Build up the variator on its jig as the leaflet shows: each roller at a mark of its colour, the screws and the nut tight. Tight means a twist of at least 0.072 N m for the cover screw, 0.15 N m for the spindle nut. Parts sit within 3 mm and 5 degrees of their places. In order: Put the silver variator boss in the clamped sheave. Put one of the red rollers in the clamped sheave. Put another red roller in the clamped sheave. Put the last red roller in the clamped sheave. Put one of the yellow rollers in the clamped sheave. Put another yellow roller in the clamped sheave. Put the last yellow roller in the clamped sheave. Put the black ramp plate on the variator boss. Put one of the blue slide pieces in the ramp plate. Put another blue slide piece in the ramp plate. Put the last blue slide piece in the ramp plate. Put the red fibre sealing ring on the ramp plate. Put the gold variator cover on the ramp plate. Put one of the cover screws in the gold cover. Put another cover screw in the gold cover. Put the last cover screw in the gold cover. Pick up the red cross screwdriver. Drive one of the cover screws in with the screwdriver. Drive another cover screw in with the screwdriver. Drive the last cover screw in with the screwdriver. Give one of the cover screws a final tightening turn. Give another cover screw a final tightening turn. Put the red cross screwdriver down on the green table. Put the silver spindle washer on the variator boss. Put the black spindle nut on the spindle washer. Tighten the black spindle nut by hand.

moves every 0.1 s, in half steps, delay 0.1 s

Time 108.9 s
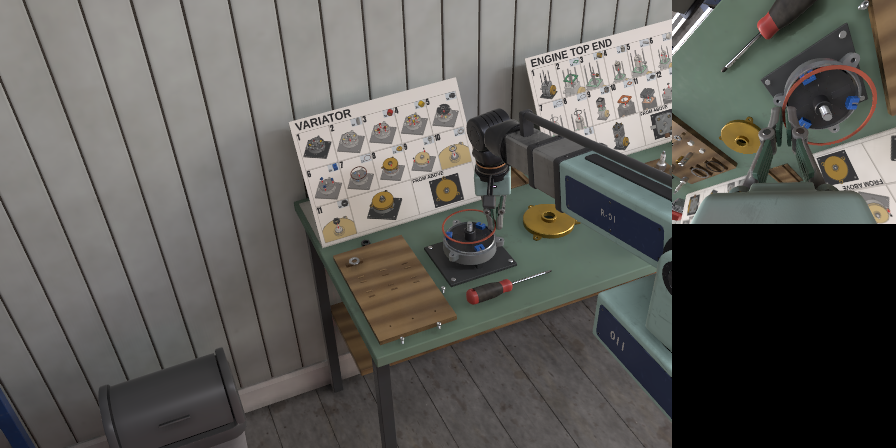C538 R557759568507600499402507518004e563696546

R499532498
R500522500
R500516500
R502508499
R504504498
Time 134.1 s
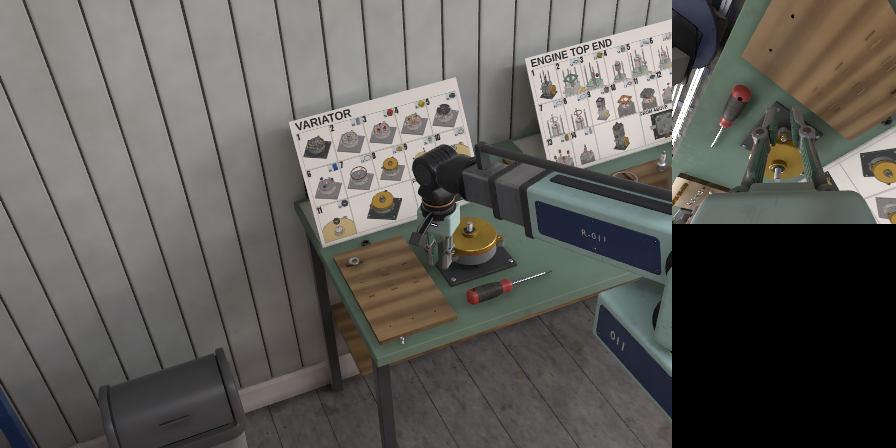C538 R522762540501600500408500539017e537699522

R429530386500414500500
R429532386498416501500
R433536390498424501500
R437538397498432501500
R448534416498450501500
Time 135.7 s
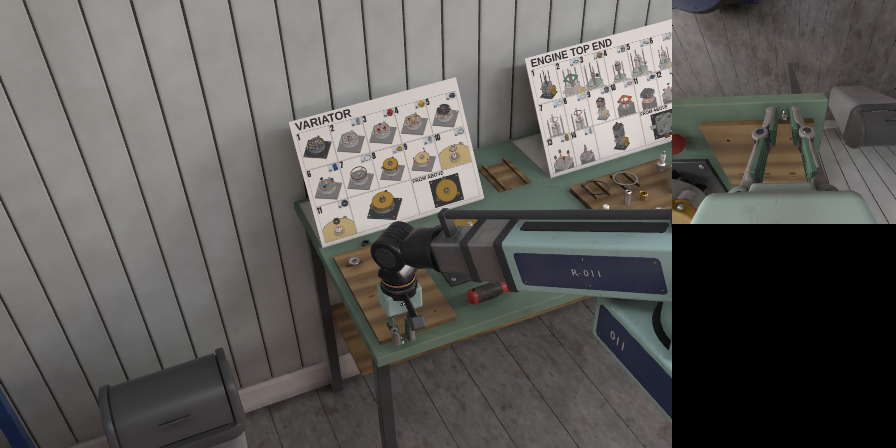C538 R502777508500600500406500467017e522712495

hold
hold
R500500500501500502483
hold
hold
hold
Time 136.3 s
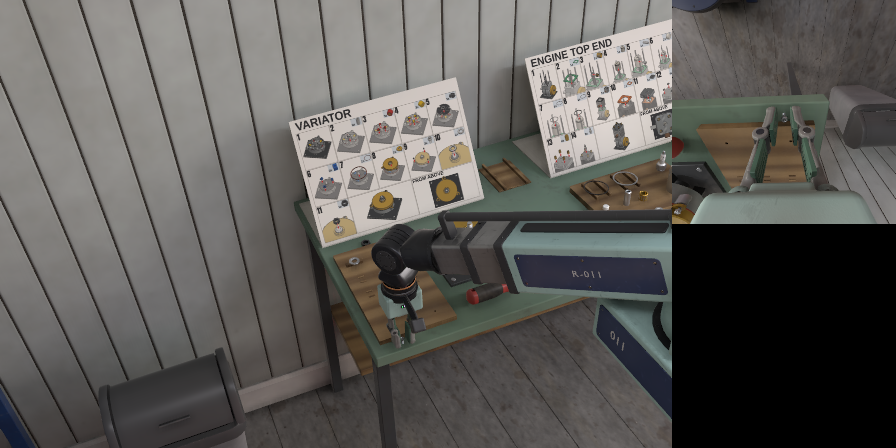C538 R502778508500600500406500467012e522713495

hold
hold
R500490500
R504478503499498498500
R517458516499492498500
R535444536500484500500
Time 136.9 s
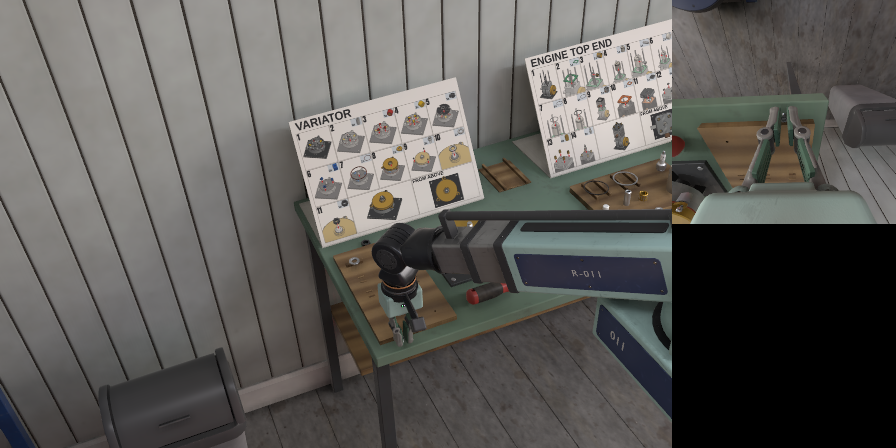C538 R502777508500600500406500467008e522711495

R563436561500472500500
R584436581500462500500
R597442595500452500500
R603448601502446499500
R606454604502442499500
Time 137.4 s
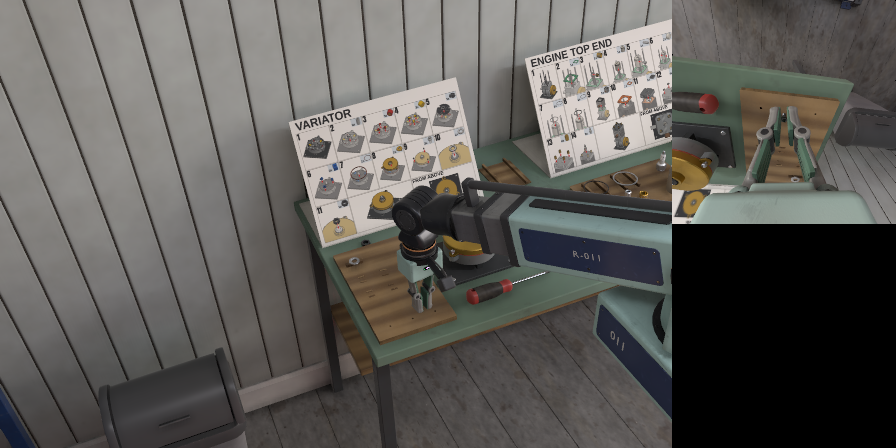C538 R517763523499600499417499445008e537699509

R607460606502440499500
R609466605502438499500
R610472607502438499500
R610478607502440499500
R610488607501444497500
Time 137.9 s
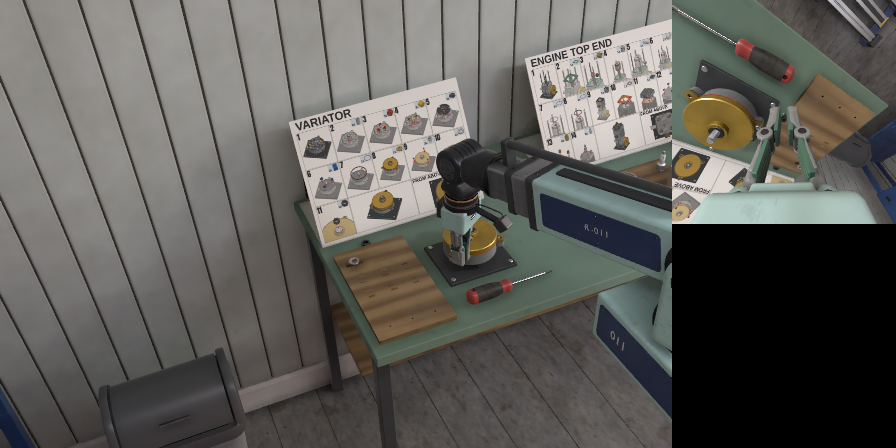C538 R537756543499600499444499417008e552694523

R606504604501450497500
R597520595501456497500
R573536573502468499500
R547544546502478499500
R522536523
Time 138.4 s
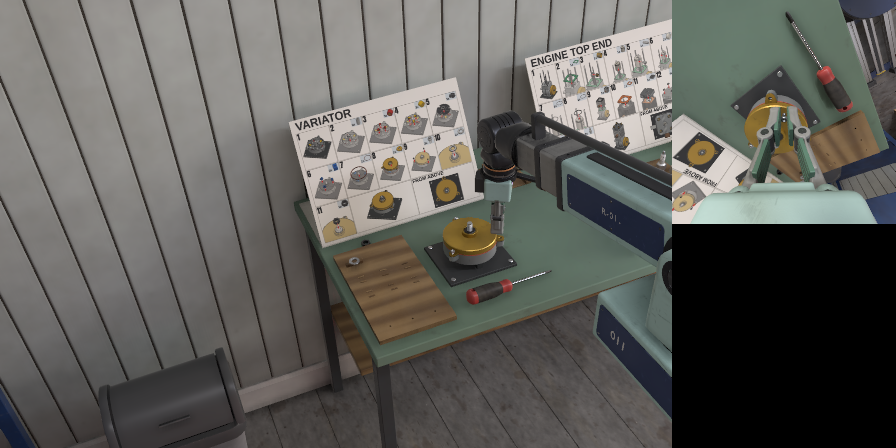C538 R558757564499600499477499403008e568695542

hold
hold
hold
hold
R500504500
R500508500
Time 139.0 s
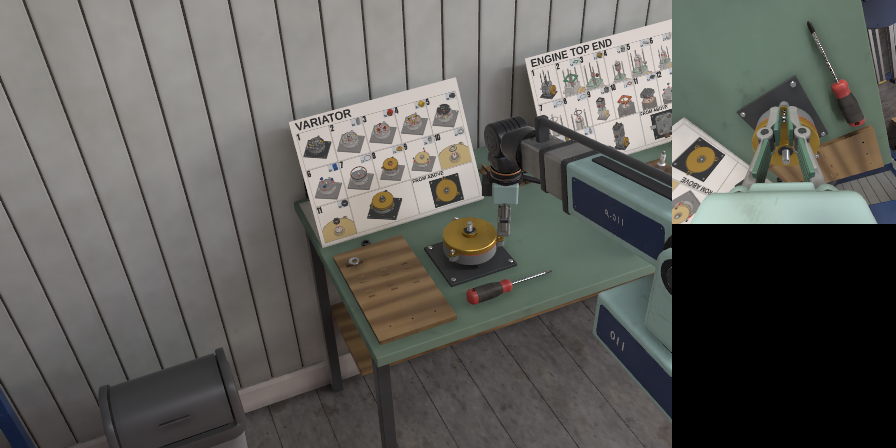C538 R561761567500600500481500402008e570699544

R498512501
R498514501
R500514500
R500514500
R500510500
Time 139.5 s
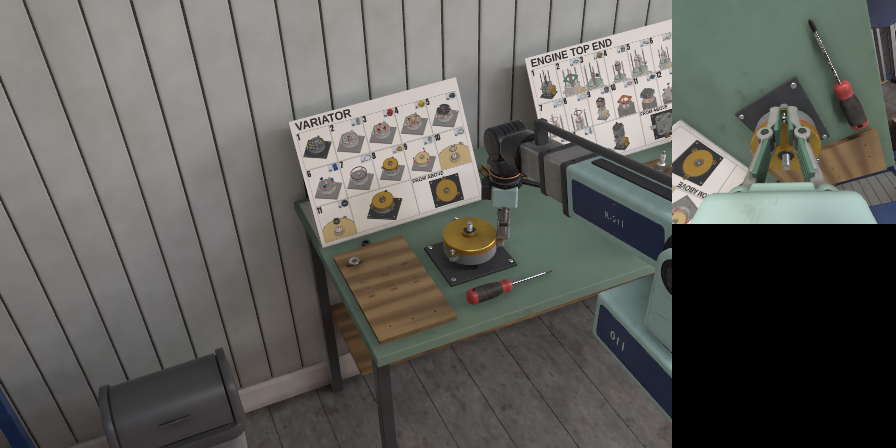C538 R561764567500600500481500402008e570701544

R500506500
hold
hold
R498500501500500500514
R498500501500500500506
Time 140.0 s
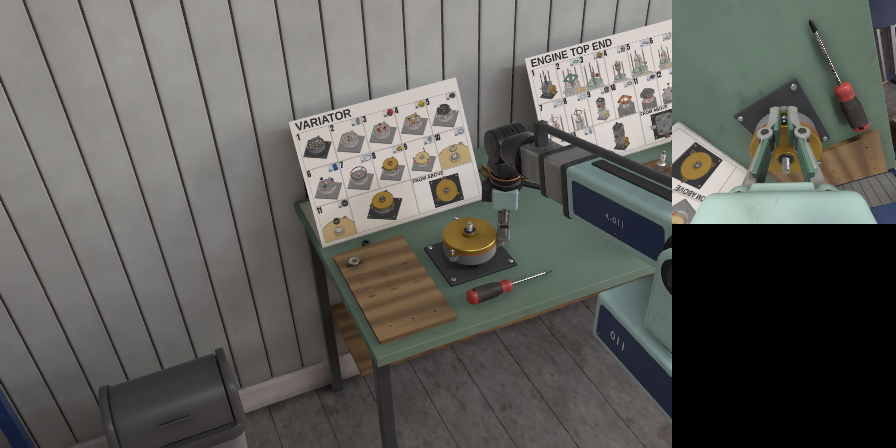C538 R561765567500600500481500402008e570702544

hold
hold
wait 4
R500492500500500500532
R500478500500498500500
R494458492503494492500
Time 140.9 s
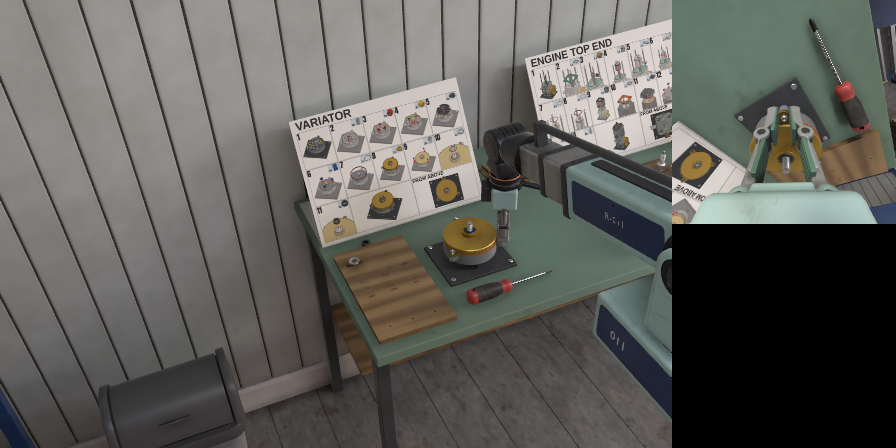C538 R561765567500600500481500402014e569702544

R484444481506488481500
R462450454511478463500
R441468429515468448500
R428500411517460434500
R425522405514456424500
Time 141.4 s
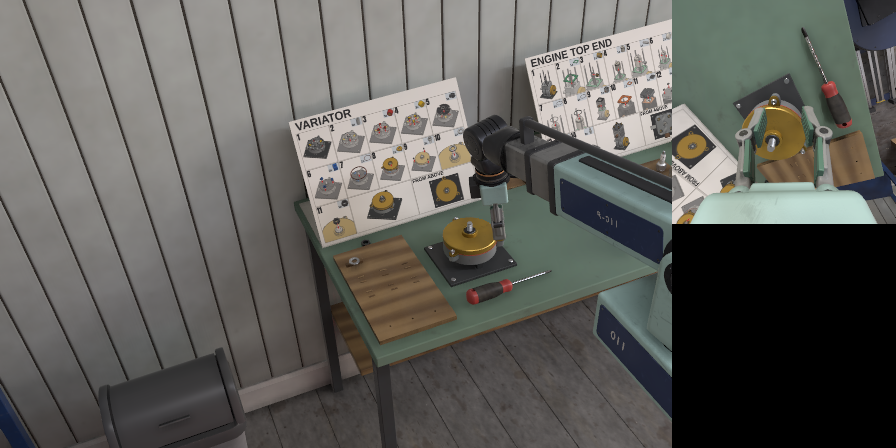C538 R556756561517598506493507401046e558695536

R426542407510456420500
R430554412505460420500
R441566415502466426500
R455572426499474434500
R479568448498482450500
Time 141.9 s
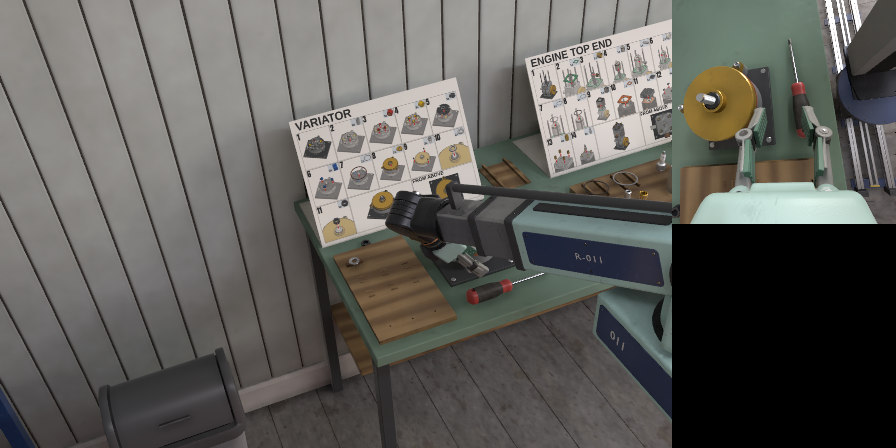C538 R541764541562574526529509405046e524713511

R499558471498488468500
R510536488498494483500
hold
hold
hold
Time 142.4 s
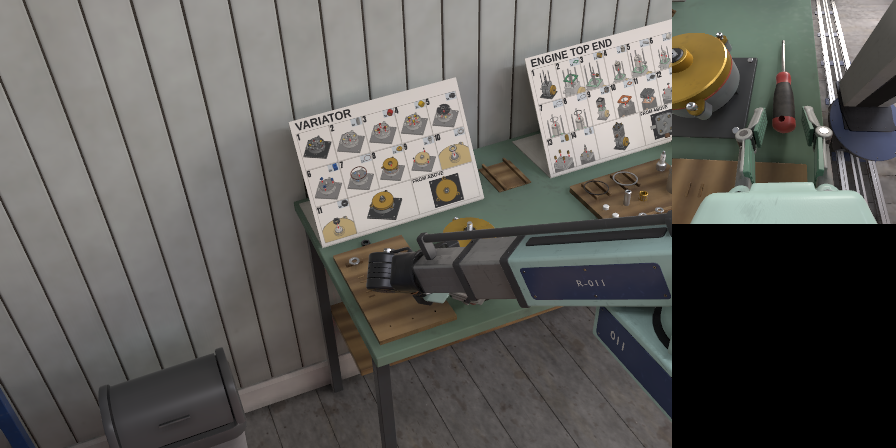C538 R540775534576557532539500408046e515731503

R509508505
R518516509500502500500
R526520512
R526520512
R525518510
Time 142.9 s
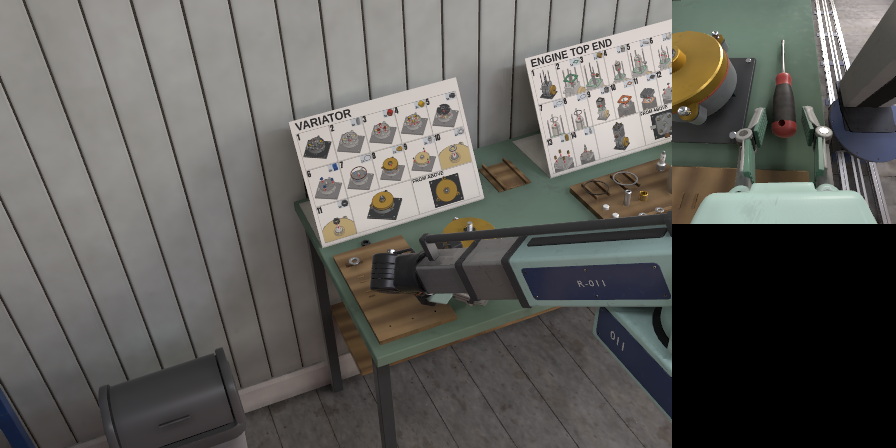C538 R542777536576557531538500408046e517733504

R521516507
R514510506
hold
hold
hold
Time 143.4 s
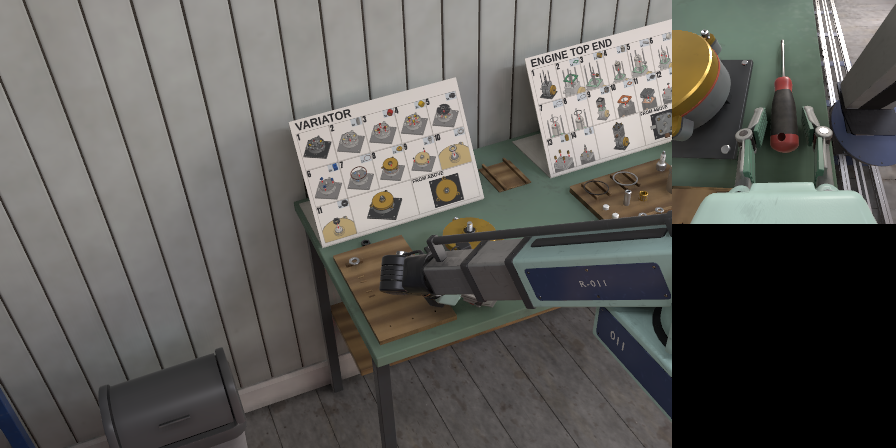C538 R546780537576557531538500407046e520735506

R500500500500500500460
R500500500500500500460
R500500500500500500460
R500500500500500500490
R500500500500500500490
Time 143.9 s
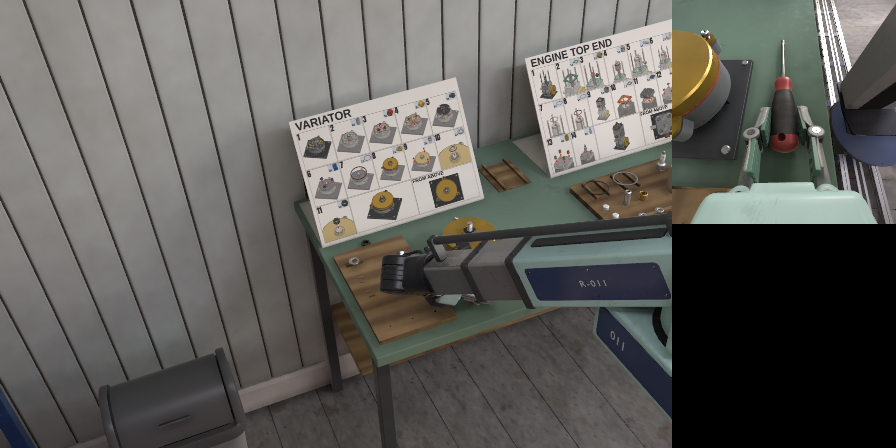C538 R546780537576557531538500407033e520735506

R500500500500500500490
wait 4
R500480500495500512500
R502456499490500525500
R503420501481500547500
R505394502474500566500
R508376503469500582500
R513372505465500593500
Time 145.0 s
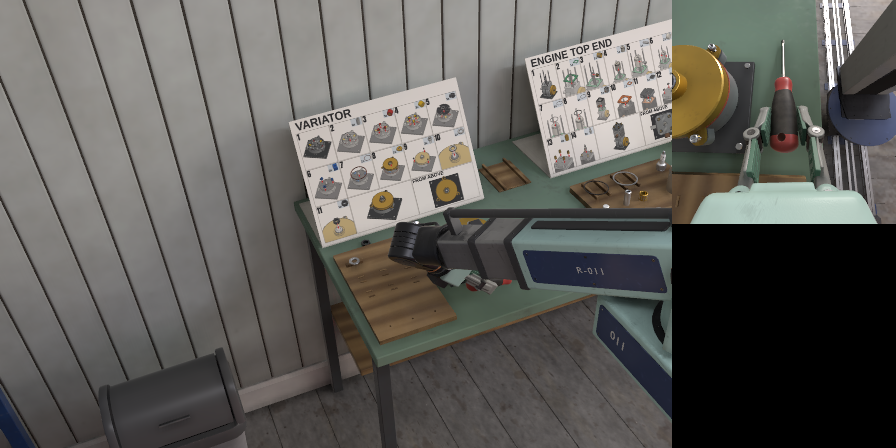C538 R546769537561575524538499407032e529717508

R521384507464500595500
R530400512462500596500
R542424517465500593500
R551444522467500587500
R560466527471500578500
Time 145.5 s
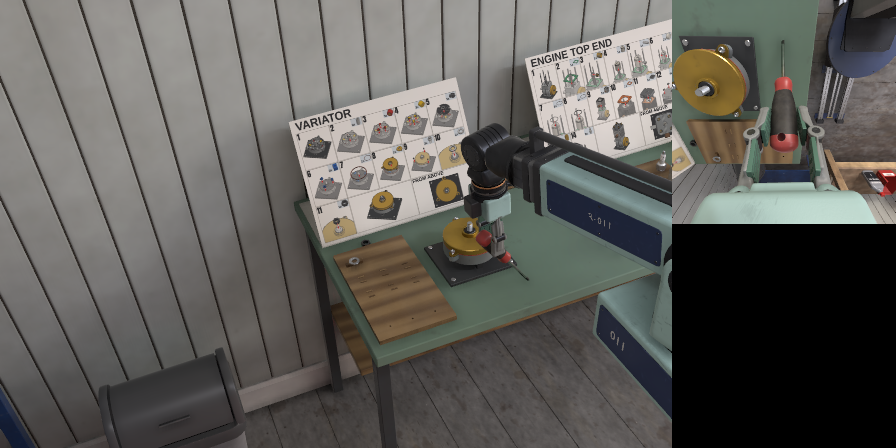C538 R551746539499600499538499407032e563686518

R565482528475500568500
R559498525481500552500
R544510517486500536500
R524514508494500514500
R511512504501500497500
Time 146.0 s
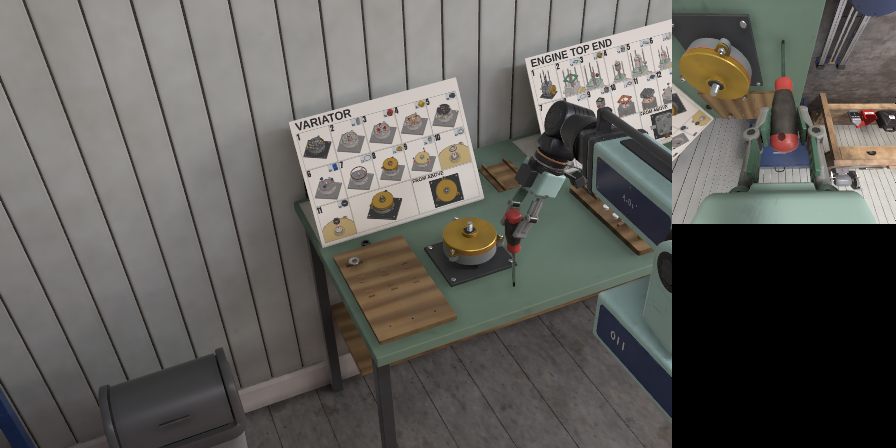C538 R563742544454587482538500407033e593689530

R503512501507500479500
R501514502513500463500
R501514502518502451500
R499514503521502447500
R499514503521502447500
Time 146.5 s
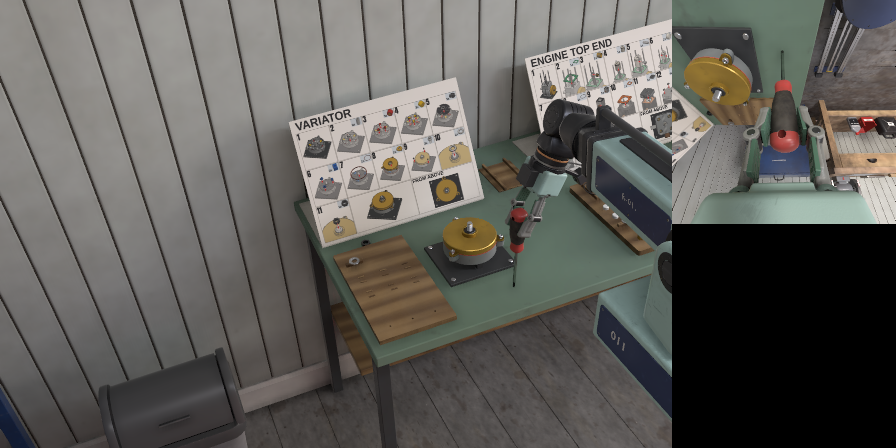C538 R565742544465592485538500408033e590686529

R499516503521500452500
R499514503518500460500
R497514504516500468500
R497512504512502479500
hold
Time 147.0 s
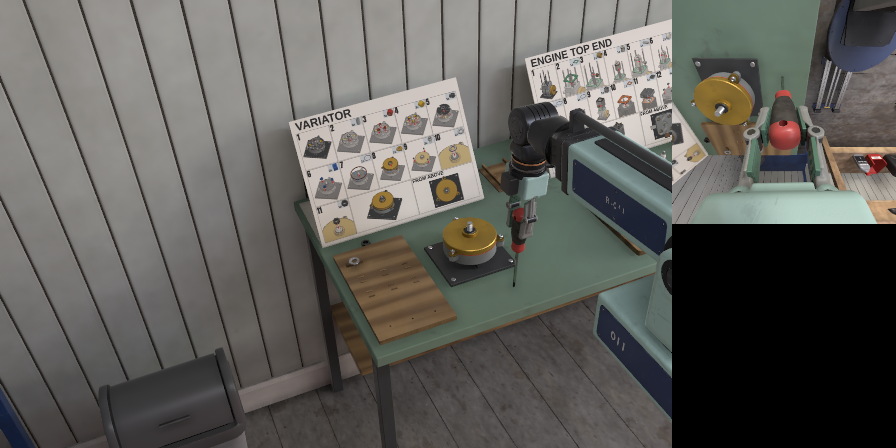C538 R564742544496600497538499408032e575683523

hold
hold
R500504504
R498494505505498497500
R498468510504486498500
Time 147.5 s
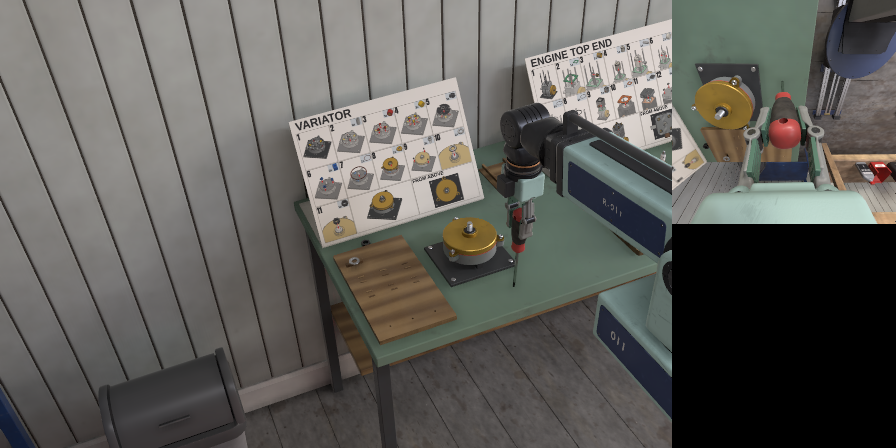C538 R564742544499600498538499407032e574683522

R495436513502470499500
R491410531500446500500
R482400555500426500500
R470410581500406500500
R462424601500396500500
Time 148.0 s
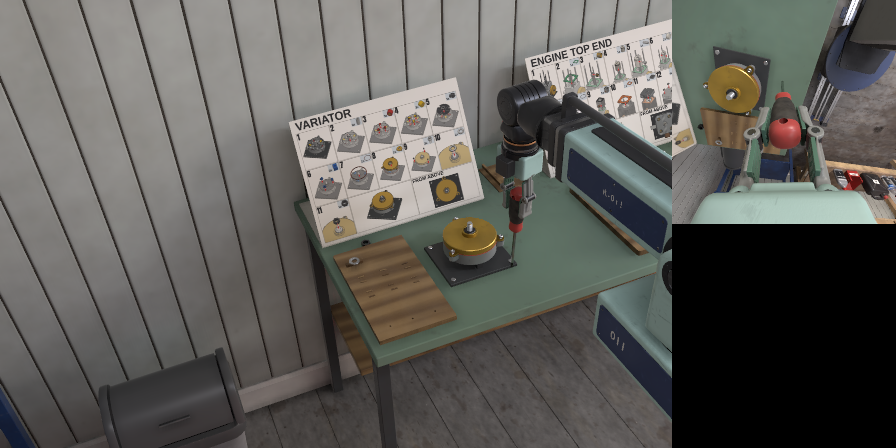C538 R562728550500600500565500424032e572670529

R453448614500390500500
R447466619502390499500
R436486616502396499500
R431500605502408499500
R428512575500430500500
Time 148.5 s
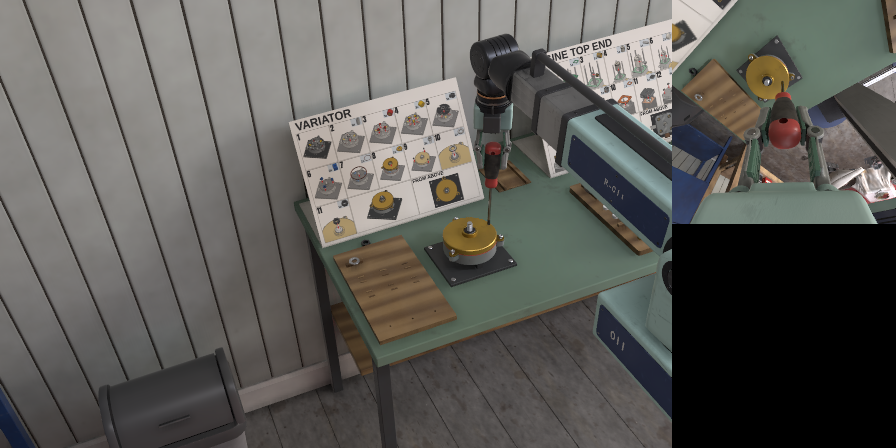C538 R553719572500600500599500485032e563664549

R434518543500452500500
R454514516501474502500
R478508504501488502500
hold
hold
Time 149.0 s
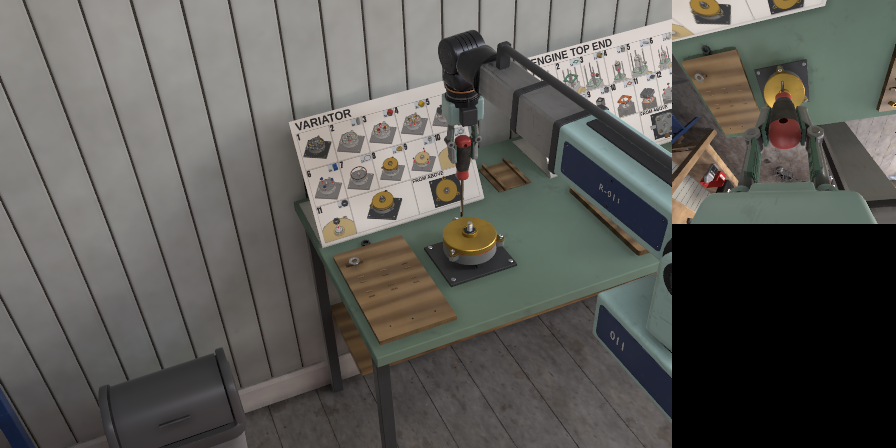C538 R541721581500600500598500520032e552666559

hold
R494504516
R488510530
R485514534
R488514526
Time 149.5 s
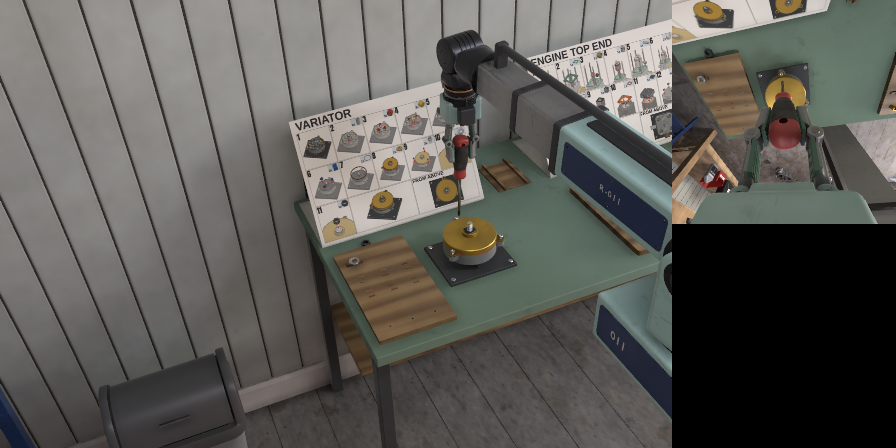C538 R540722584500600500598500520032e551666561

R495512512
R498514505
R501516502
R500518500500508500500
R501512497500548500500
